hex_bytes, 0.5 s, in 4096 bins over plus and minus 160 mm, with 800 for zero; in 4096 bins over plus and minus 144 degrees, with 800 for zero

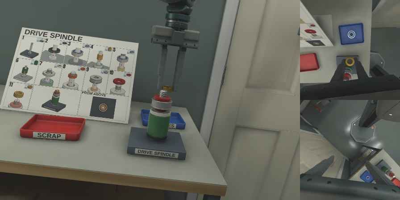R 472 -71 710, 0 100 0, -81 0 -59, 128. L 70 134 683, 0 100 0, 99 0 13, 34. Base. Camera 1173, 3 26 97, 99 -13 0

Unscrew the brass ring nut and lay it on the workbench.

8007FC80180080080000087D813D758047FF808CE5800800800
